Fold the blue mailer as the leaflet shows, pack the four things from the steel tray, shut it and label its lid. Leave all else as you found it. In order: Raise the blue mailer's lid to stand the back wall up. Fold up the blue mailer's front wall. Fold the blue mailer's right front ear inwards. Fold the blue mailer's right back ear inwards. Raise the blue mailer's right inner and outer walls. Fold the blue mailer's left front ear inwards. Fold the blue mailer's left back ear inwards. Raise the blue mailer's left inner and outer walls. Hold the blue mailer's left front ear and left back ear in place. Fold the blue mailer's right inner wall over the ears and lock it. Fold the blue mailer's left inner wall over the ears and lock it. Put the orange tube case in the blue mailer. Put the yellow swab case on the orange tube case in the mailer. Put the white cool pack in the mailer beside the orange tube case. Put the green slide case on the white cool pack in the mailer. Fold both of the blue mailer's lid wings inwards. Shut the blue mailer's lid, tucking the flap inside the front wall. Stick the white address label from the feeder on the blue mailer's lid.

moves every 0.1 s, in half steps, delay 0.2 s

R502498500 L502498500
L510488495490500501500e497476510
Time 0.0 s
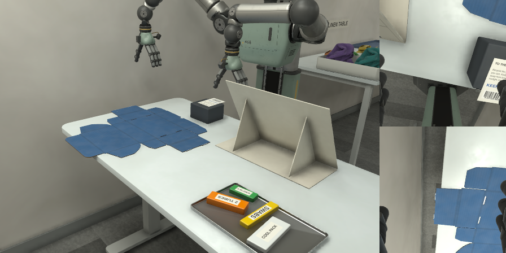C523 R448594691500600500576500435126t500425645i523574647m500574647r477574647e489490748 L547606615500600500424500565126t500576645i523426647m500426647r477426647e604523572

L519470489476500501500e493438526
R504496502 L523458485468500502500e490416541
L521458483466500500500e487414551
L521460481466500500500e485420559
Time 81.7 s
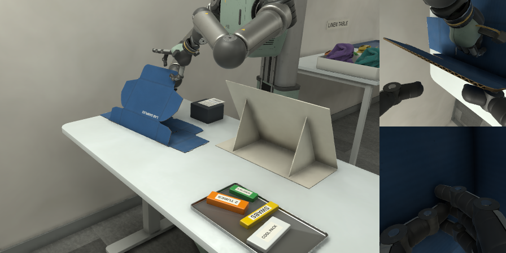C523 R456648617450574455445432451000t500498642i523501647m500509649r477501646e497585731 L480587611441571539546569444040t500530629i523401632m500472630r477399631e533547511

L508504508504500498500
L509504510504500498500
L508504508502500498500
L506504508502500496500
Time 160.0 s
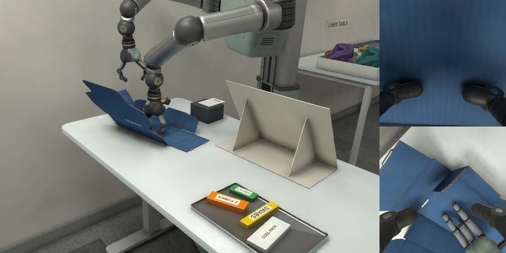C523 R439605645510600501599490507073t500456641i523590639m500546644r477592638e460507706 L466651599499600501573501432040t500530628i523398630m500472630r477399630e503538549

Rt500488498i500498500m500509500
R500500498i500501498m500506499
Ri500502498
R510502499498494502500t500504499i500500496m500497499r500496500
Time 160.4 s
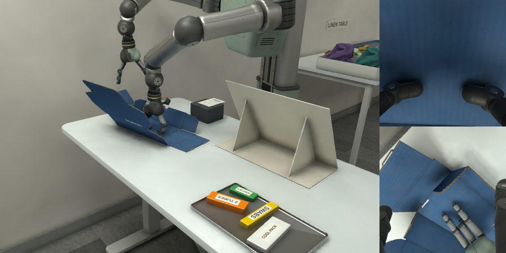C523 R438605645510600501599490507126t500428646i523571650m500571647r477575647e460507706 L466651599499600501573501432040t500530628i523398630m500472630r477399630e503538549

R526504501496486506500t500509500i500498496m500492500r500493500
R536506502495480510500t500512500i500494496m500489500r500490500 Lm500485507
R538508504495478510500t500510499i500495497m500489499r500490499
R540510504495476510500t500508500i500493499m500489500r500489500 Lt500503503
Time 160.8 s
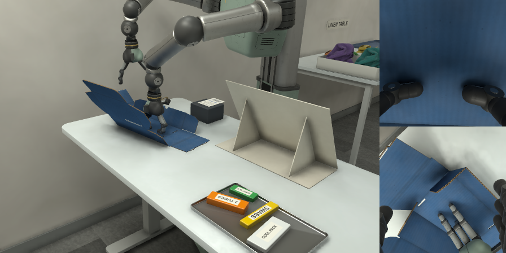C523 R442606645507600500599493514118t500431645i523566649m500567647r477569647e460507708 L466651600499600501573501432040t500530628i523398630m500472630r477399630e503538549

R538508502495476510500t500506500i500492500m500489500r500490500 L506526498
R536506502495478510500t500506500i500490500m500489500r500489500
R534506502495478510500t500506500i500489500m500488500r500489500e507498522
R534508502495478510500t500507500i500489500m500488500r500489500
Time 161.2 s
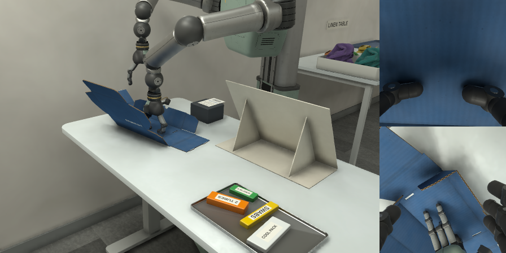C523 R450608646499600496595503532096t500441645i523558647m500554647r477556647e462507715 L466651599499600501573501432040t500530628i523398630m500472630r477399630e503538549

R536510502495478512500t500507500i500489500m500488500r500489500
R534516498495478510500t500508500i500488500m500488500r500489500
R532526492495478510500t500509500i500488500m500488500r500488500
R531532486495478510500t500509500i500488500m500488500r500488500
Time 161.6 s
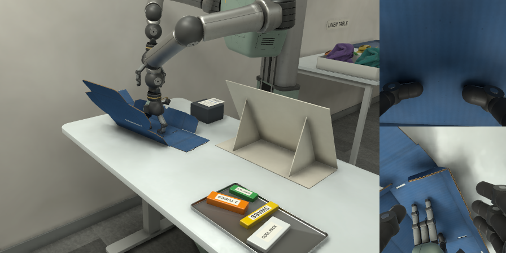C523 R458610647491599491587513547075t500447646i523545647m500540647r477543647e463508719 L466651599499600501573501432040t500530628i523398630m500471630r477399630e503538549

R529534484495478510500t500510500i500488500m500495500r500488500
R527534484495478510500t500510500i500494500m500495500r500495500
R527536486495478510500t500510500i500495500m500497500r500495500
R527536486495478510500t500510500i500496500e496526496
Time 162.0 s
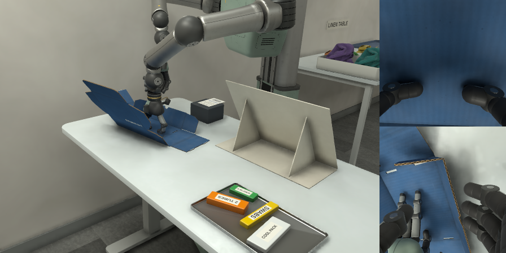C523 R464617644485598484577521560055t500457646i523531647m500529647r477530647e462512719 L466651599499600501573501432040t500530628i523398630m500471630r477399630e503538549

R527536484493478510500t500511500m500498500
R523528487494484508500t500506498i500496499m500496499r500495499
R512514495498492504500t500502499i500499500m500499500r500499500
Rt500503500
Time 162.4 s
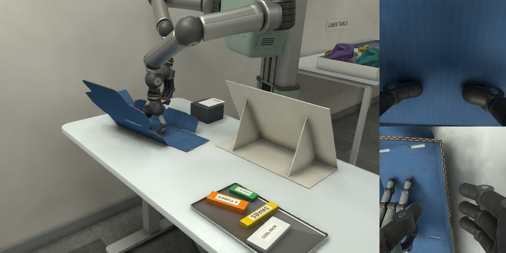C523 R469624641481596478565529570043t500466646i523527647m500527647r477527647e461519718 L466651599499600501573501432040t500530628i523398630m500471630r477399630e503538549

Rt500506499i500498500m500498500r500498500
R500500498t500513497i500494498m500494498r500495498
R498506496t500502500i500500499m500501500r500501500
R494518494i500502500
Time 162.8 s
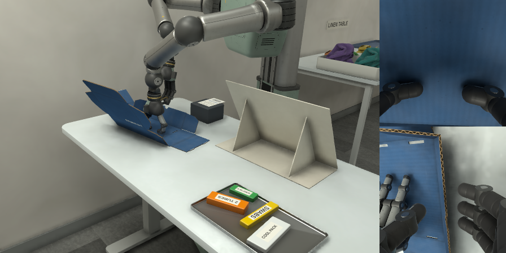C523 R471626641480595477562531572035t500472645i523525647m500525646r477525647e461520718 L466651599499600501573501432041t500530628i523398630m500471630r477399630e503538549

R492526492
R492526492t500497501
R490526493
R490528493
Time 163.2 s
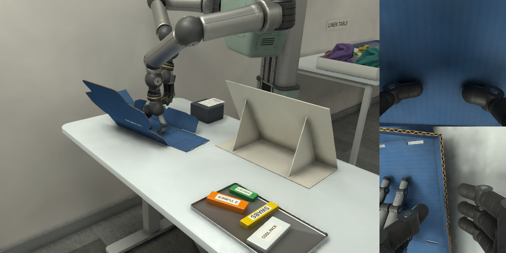C523 R469630639480595477562531572034t500474645i523526646m500526646r477526647e461523717 L466651599499600501573501432041t500530628i523398630m500471630r477399630e503538549

R494530494e497514488
R493530490
R493528490
R492526492
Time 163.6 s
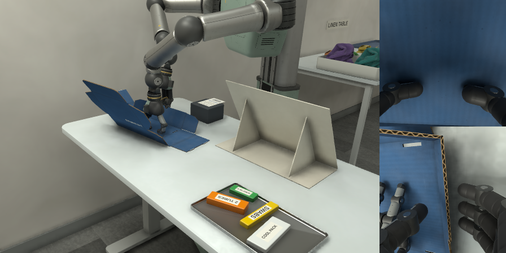C523 R468635638480595477563531572035t500473645i523526646m500526646r477526647e460526715 L466651599499600501573501432041t500530628i523398630m500471630r477399630e503538549

R492520494
R498510498
R500502500
hold
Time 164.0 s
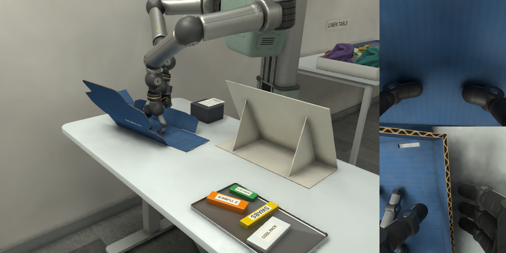C523 R466641637480595477563531572035t500473645i523526646m500526646r477526647e459530713 L466651599499600501573501432041t500530628i523398630m500471630r477399630e503538549

hold
Rt500504500i500497500m500497500r500496500
R502502500t500505500i500496500m500495500r500495500
R502502502t500505500r500495500
Rt500505500i500496500m500495500r500495500
R502500500t500505500i500496500m500495500r500495500 Lm500486507
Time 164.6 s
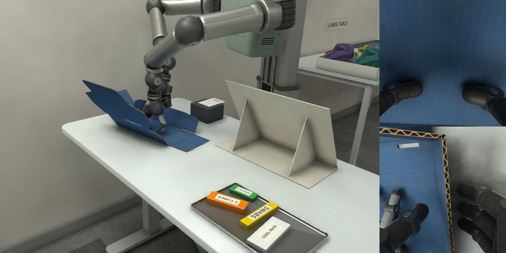C523 R466642637480595477562531572031t500475645i523524646m500524646r477523647e460530713 L466651599499600501573501432041t500530628i523398630m500471630r477399630e503538549

Rt500505500i500496500m500495500r500495500
Rt500505500i500496500m500495500r500495500
Rt500505500i500496500m500495500r500495500
Rt500505500i500496500m500495500r500495500
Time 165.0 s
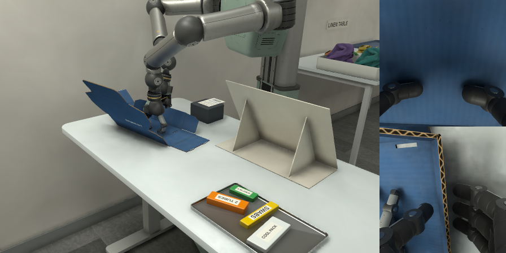C523 R467642637480595477562531572020t500480645i523520646m500518646r477518647e460530713 L466651599499600501573501432041t500530628i523398630m500471630r477399630e503538549

Rt500505500i500496500m500495500r500495500
Rt500505500i500496500m500495500r500495500
Rt500505500i500496500m500495500r500495500 Lt500502504
Rt500505500i500496500m500495500r500494500
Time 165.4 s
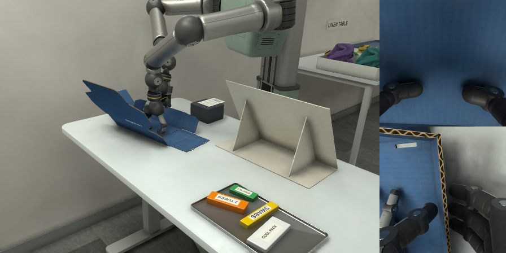C523 R467642637480595477562531572011t500485645i523516646m500513647r477513647e460530713 L466651599499600501573501432041t500530628i523398630m500471630r477399630e503538549

Rt500500499i500496500m500495500r500494500
R500500500t500499500i500496501m500495500 Lt500503503
Ri500496501m500499500r500500499 L506526500t500503503
Ri500495500
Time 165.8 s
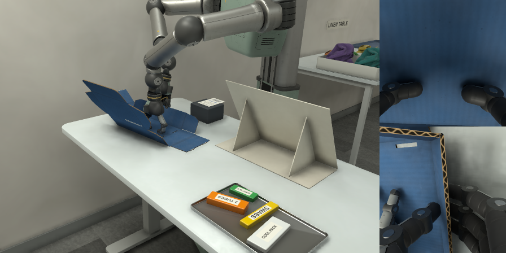C523 R467642637480595477562531572001t500489645i523511646m500508647r477507647e460530713 L466651599499600500573501432040t500529629i523398630m500471630r477399630e503538549

Rt500503499i500499499m500498499r500497499
R498500498t500508497i500497498m500494498r500493498
Rt500513494i500495497m500491497r500490497 Lm500487507
R498500500t500515493i500494497m500491496r500490496
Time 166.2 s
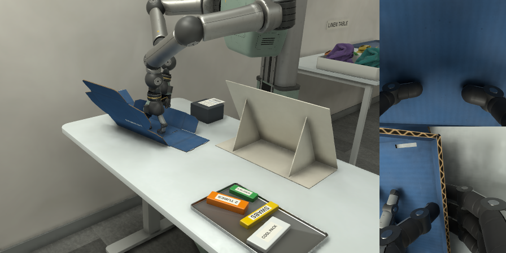C523 R467642637480595477562531572001t500488645i523507647m500507647r477507647e460530713 L466651599499600500573501432040t500529629i523398630m500471630r477399630e503538550

Rm500491496
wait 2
L506514500
L506504498m500488507
L506494500m500488506
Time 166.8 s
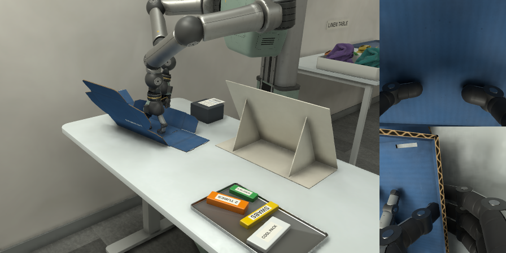C523 R466642637480595477562531572000t500489645i523506645m500505647r477505647e460530713 L466651599499600500573501432040t500529629i523398630m500471630r477399630e503538550

L506484500t500503501
L508464496t500499498m500493502
L509444489m500504498
L511434489t500498498m500510495e505454480
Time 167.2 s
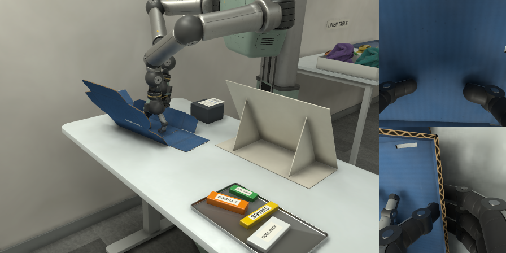C523 R466642637480595477562531572000t500490644i523506645m500505647r477505647e460530714 L467649599499600501573501432050t500531631i523398630m500464635r477399630e503536548

L513432489m500511495
L516432491
L519440487m500504498
R502500498500502500500 L517456477504498504500
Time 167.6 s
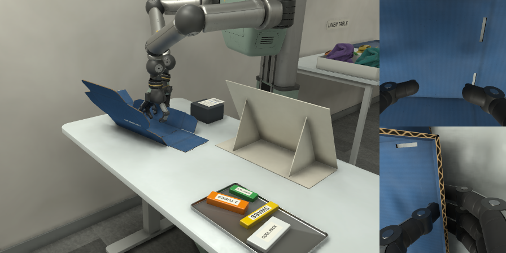C523 R466642637480595477562531572000t500490645i523506645m500505647r477505647e460530713 L469635597499600500573501432044t500530630i523398630m500468633r477399630e504527543

R500500498500506500500 L516478467511498509500
R498500496500508500500 L518486465513498511500
R496500494500510500500i500496499r500490496 L516486467513498511500
R496500494500510500500 L514486469513498511500e545492441
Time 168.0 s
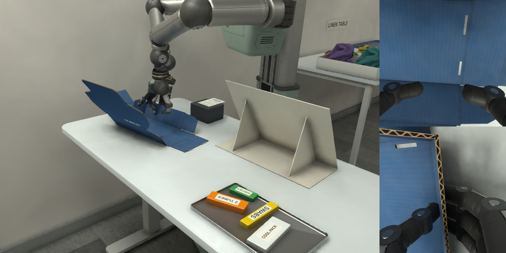C523 R466642637480595477564531571000t500490645i523505645m500505647r477505647e460530713 L472626593496600504573506432040t500530629i523398630m500472631r477399630e509522533

R496500494500512502500 L516490469511496511500
R494498496500512502500 L521502477509492512500
R494500494500514500500 L523514483509490512500
R494500494500514500500 L523518487509490510500
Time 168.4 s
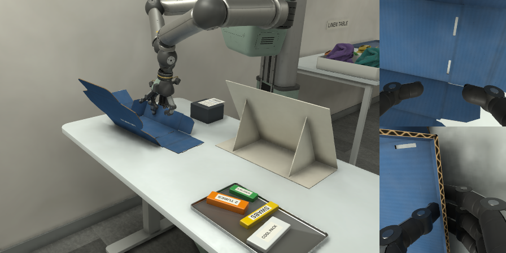C523 R465642636478595478569531566000t500490645i523505646m500505647r477505647e459531711 L475623586487598512574518435040t500530629i523398630m500472631r477399630e519520520

R494498494500512500500 L526518491507490510500
R492500494500514500500r500489495 L526522491507488512500
R494500494500514500500 L526522491507488512500
R496500494500512500500 L526520491507490510500
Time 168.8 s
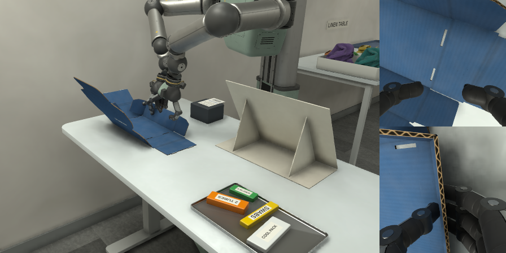C523 R463642635476595481575531559000t500490645i523505646m500505647r477505647e459531708 L480627583478596517577528442040t500530629i523398630m500472631r477399630e528525512

R496500494500512500500 L523520489507488510500
R496500494500512500500 L523522489507488510500
R496500494500510500500 L525522489507490512500
R496500496500508500500 L526520491507490512500
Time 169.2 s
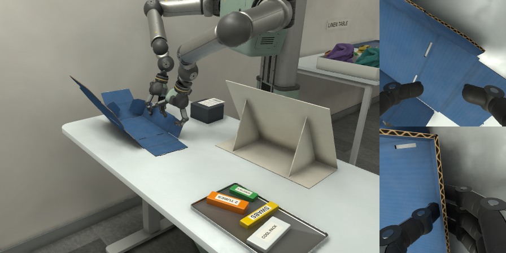C523 R461642633475595483580531551000t500490645i523505646m500505647r477505647e458532705 L485631580469593519579537451040t500530629i523398630m500472631r477399630e537531506

R496500496500506500500 L526518493507488510500
R498500498500504500500 L516512495504492506500
hold
hold
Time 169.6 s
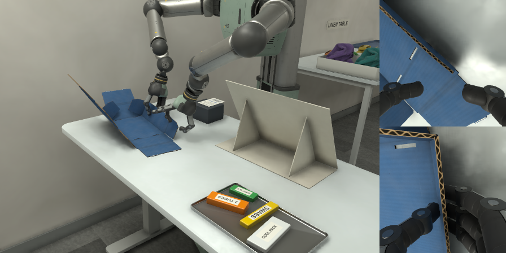C523 R460642632474595485583530547000t500490645i523505646m500505647r477505647e458532703 L490636578460589520580545460040t500530629i523398630m500472631r477399630e547537501

hold
hold
hold
L502498502
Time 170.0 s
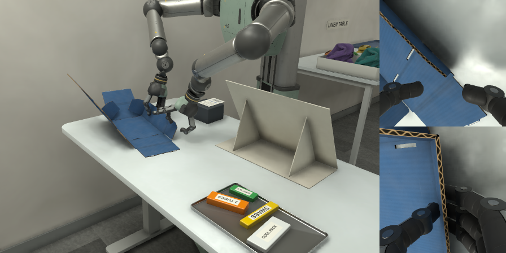C523 R460642632474595485583530546000t500490645i523505646m500505647r477505647e458532703 L490637578459589520580546461040t500530629i523398630m500472631r477399630e548538500

L502498504
Rt500513494m500492497r500488494
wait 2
L497514514500500502500
L489526527e469520518
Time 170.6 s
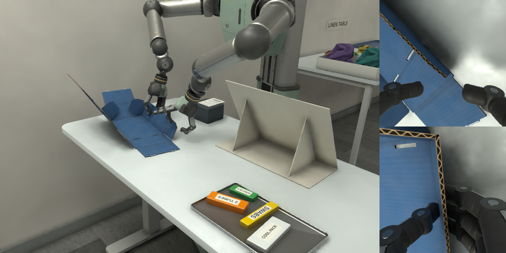C523 R460642632474595485583530546000t500489645i523505646m500505647r477505647e458532703 L490637578459589520580546461040t500530629i523398630m500472631r477399630e548538501

L484520531500502502500
R500500502 L478510531
L476504531
L476502527
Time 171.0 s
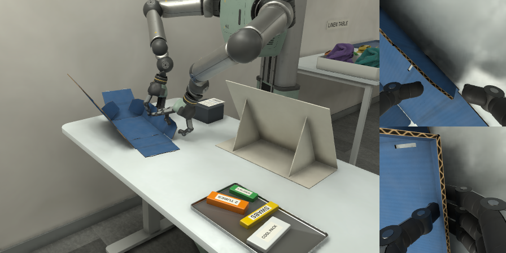C523 R460642632474595485583530546000t500489645i523505646m500505647r477505647e458533703 L487641583458588521579547460040t500530629i523398630m500472631r477399630e543541503

L477496511
L482490497
L481486489e492484500
Re500496494 L479486489
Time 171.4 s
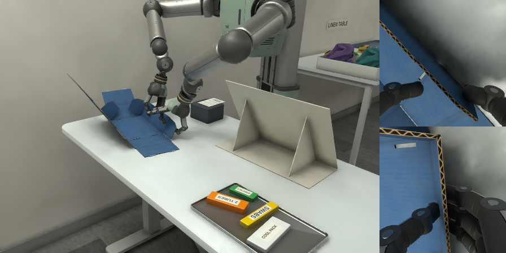C523 R460642632474595485583530546000t500489645i523505646m500505647r477505647e458533703 L482641587458588521579547460040t500530629i523398630m500472631r477399630e537542508

L478486493
L476486497
L476486501500502500500
L474486501t500499499
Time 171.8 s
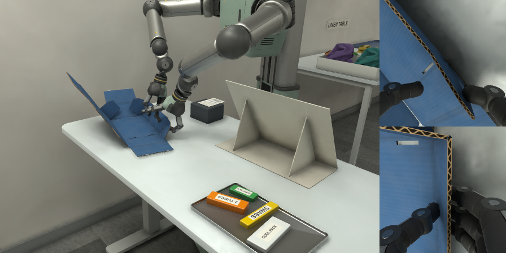C523 R460642632473595485583531546000t500489645i523506646m500505647r477504646e457532702 L477638585458588521579547460041t500530629i523398630m500472631r477399630e535539508

Ri500494497r500491495 L476486505500504502500
L478488509500504504500t500498499
L477488511502504504500
L477490515502506504500
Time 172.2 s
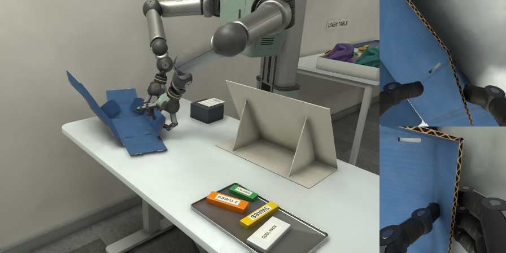C523 R460642632473595485584531546000t500489645i523508646m500505647r477502646e457532702 L471636586458588522578548459041t500531629i523398630m500472631r477399630e533538509

Ri500492496r500493496 L479492519502506506500
L481494523502504506500t500498500
L483494523502504504500
L485492525502504504500
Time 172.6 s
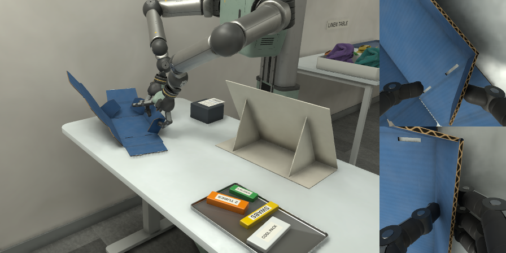C523 R460642633473595485584530546000t500489645i523508646m500505647r477503646e457532702 L466634589456586525574551457041t500530629i523398630m500472631r477399630e531538510

L489494525502506504500t500498500e487500511
L493498526504508506500
L493500526504508506500
L495500526504510506500
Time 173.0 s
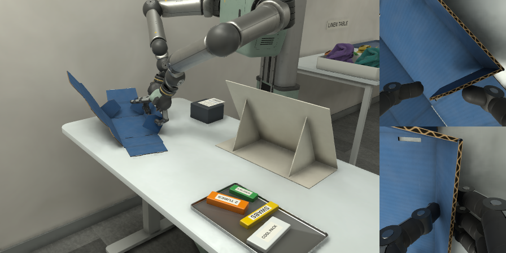C523 R460642632474595485584530546000t500489645i523508646m500505647r477503646e457532702 L463633594454584529571554454040t500530629i523398630m500472631r477399630e529538513

L499500526506512508500
L503504526507512510500
L507504524507512510500
L507504522506512508500e502510500
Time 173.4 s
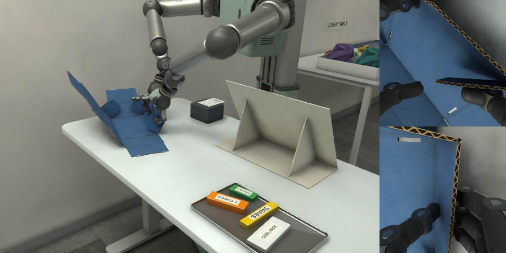C523 R460642632474595485584530546000t500489644i523508646m500505647r477503646e457532702 L462633600453580536564559451039t500529629i523398630m500472631r477399630e528541514

L505502516504508506500
hold
L502500502t500500499
Lt500501500
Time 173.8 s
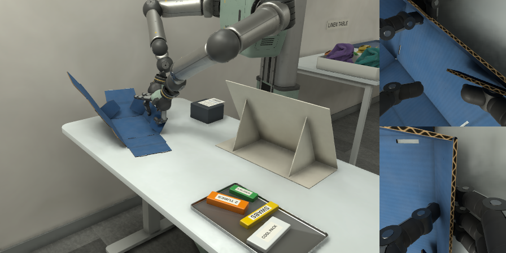C523 R460642632474595485583530546000t500490644i523507646m500505647r477504646e457532703 L462634604451577542557564449039t500529629i523398630m500472631r477399630e529543514

hold
hold
L493498484498504496500
L486496469496508494500
L484494463496510492500t500501500
